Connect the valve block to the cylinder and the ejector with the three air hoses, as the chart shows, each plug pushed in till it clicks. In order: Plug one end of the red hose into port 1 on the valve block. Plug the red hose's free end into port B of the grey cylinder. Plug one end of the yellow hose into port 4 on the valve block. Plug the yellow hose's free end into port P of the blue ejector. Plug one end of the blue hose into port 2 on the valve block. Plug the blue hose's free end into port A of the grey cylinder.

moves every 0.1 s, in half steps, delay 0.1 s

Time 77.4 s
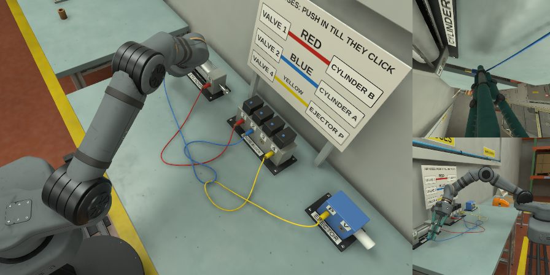C556 R470680452463574557493558419016e470601363

R520506522500506507500
R513504515
R512502511501502502500
hold
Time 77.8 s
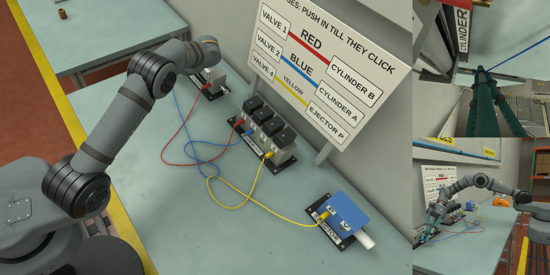C556 R476681457461571558485558420016e474608368

R504500502
hold
hold
hold
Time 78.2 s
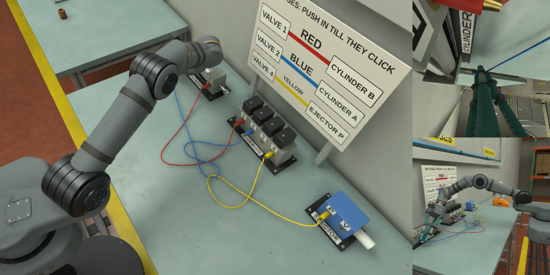C556 R477681458461571559485558420016e474610368

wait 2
R505500504501496497500
R510502508504494495500
R511502509
R513502508
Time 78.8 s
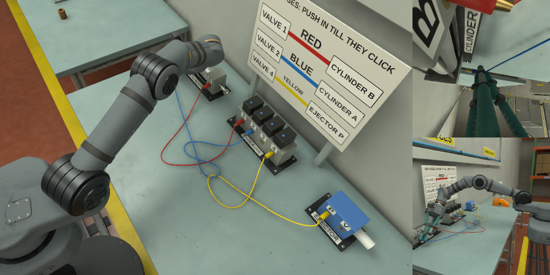C556 R478681459461571559488559420016e475611369

R512500506
R509500506
R510500508
R512498506
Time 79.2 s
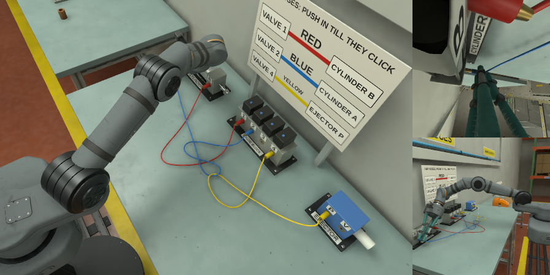C556 R480682460460571559488560421016e476614371

hold
hold
hold
R510500508
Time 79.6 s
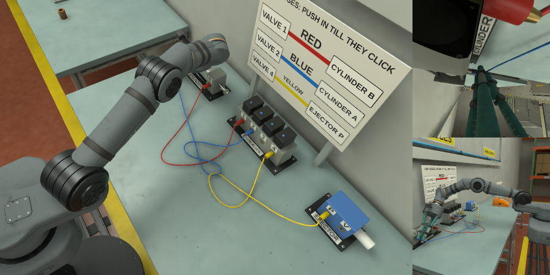C556 R481681461460571559488560421016e476615372

R516500513
R520500515
R519502514
R521502512
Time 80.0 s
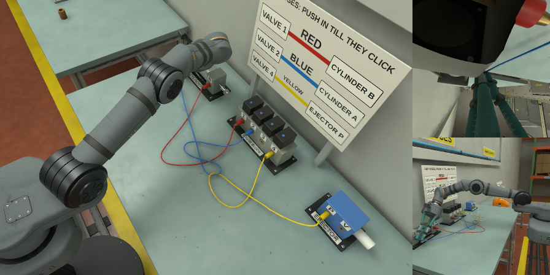C556 R482681462460571558488559420016e477619374

R518502512
R517500510
hold
hold
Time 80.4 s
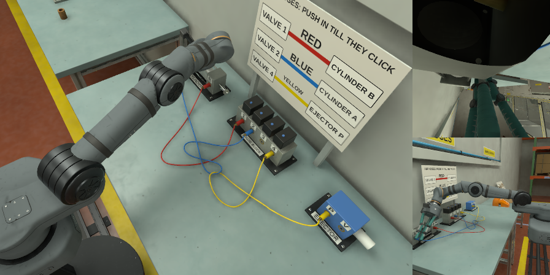C556 R483681463459571558488559420016e477622375

R511502509
R506502505
R501502502
R499500498
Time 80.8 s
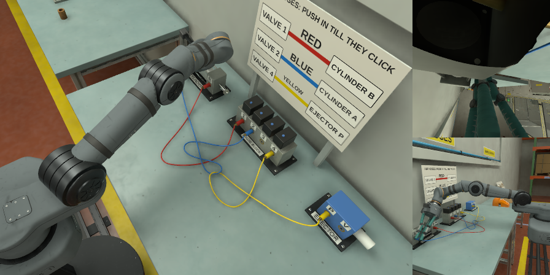C556 R483682463460570558488559420016e477620374

hold
R497500499
hold
hold
R497500499500500500518
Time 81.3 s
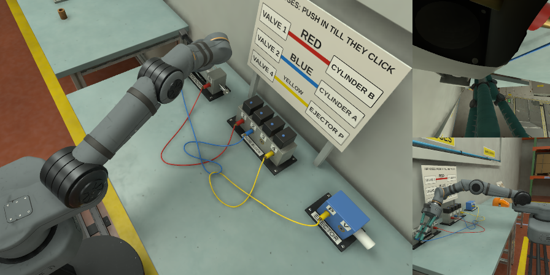C556 R483682463461571559488560421016e477618373

hold
hold
hold
hold
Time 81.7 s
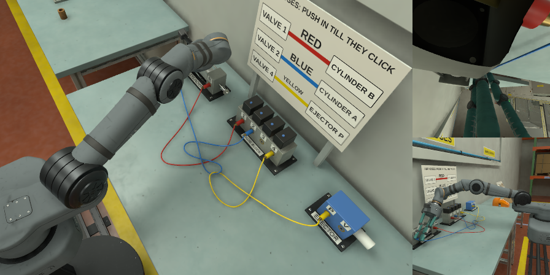C556 R483682462461571559488560421033e477618373

hold
R499496496
R499488488499500498500
R494480477497502495500
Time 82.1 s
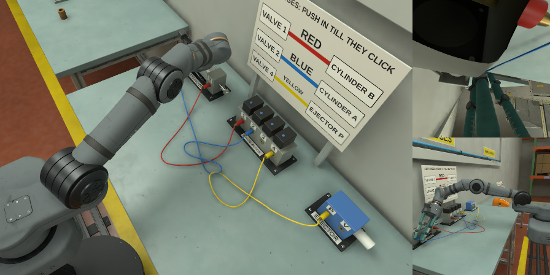C556 R483681462461571559488560421034e477617373

R486472466494504487500e479436463
R471466462490504478536e456412460
R458464461486506469500e431398467
R446460464484508463500e414396470
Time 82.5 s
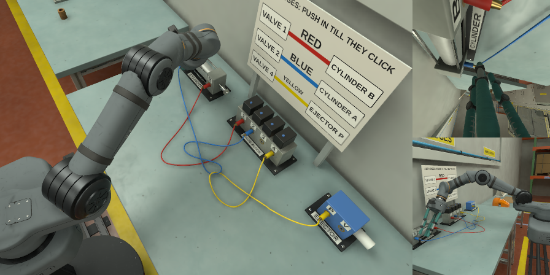C556 R479675455472578556492557418037e472604366

R442454465483510461500
R445448465482508464500
R448448470485506467500
R453454474487506470500
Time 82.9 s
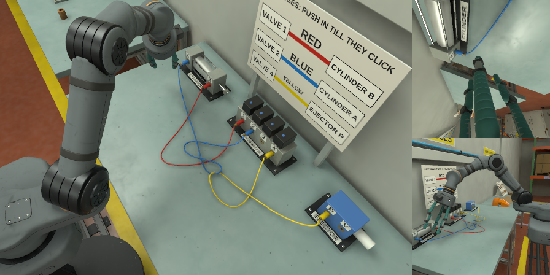C556 R467665447498587549502549413069e453583359

R456456475487506475500
R465462478490506478500
R475472485491506484500
R487484492494504492500
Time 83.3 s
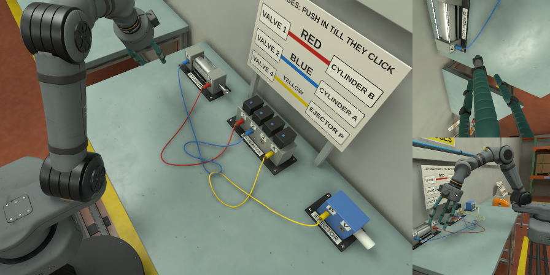C556 R458656442516589543506542410070e439574355

R496494498
R500500500499500498500
hold
hold
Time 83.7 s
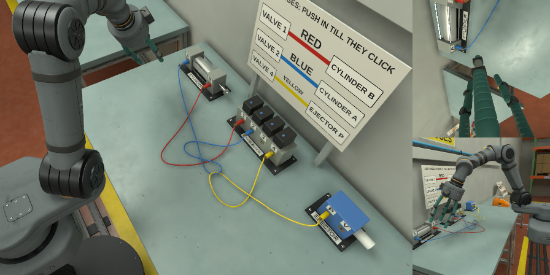C556 R457654441518589541506541409070e436573355

hold
hold
hold
hold
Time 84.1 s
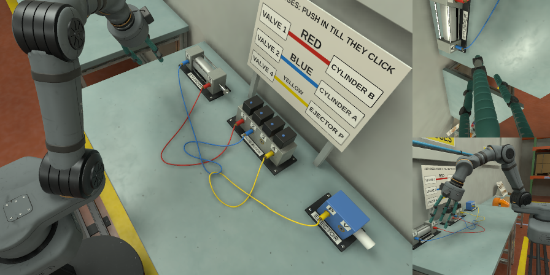C556 R457654441518589541506541409070e436573355

hold
hold
hold
hold
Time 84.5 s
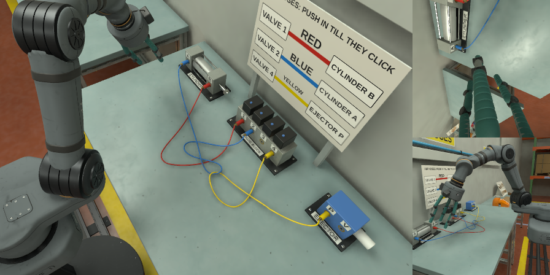C556 R457654441518589541506541409070e436573355

done
